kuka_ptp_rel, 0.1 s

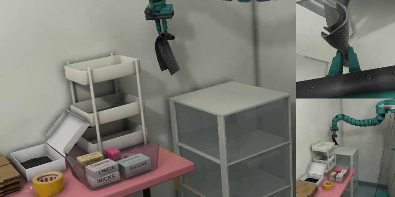R joints 75 27 -31 8 -25 -38 70, 645 -571 427, -1 -27 -96, 100 -5 0, 13. Torso joints 882. Camera 213 1314 679, 26 -93 -26, -97 -24 -10

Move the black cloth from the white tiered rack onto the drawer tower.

PTP_REL {A1 1.09, A2 -0.70, A3 -0.02, A4 0.16, A5 -1.94, A6 0.06, A7 1.64}
GRIP(7.5)
